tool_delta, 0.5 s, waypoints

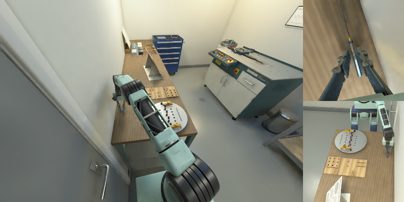R -258 672 596, -7 99 -15, -100 -8 -2, 19. Base. Camera 694, 0 69 72, 100 0 0

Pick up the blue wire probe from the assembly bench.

R499500505500500500500 B500500500
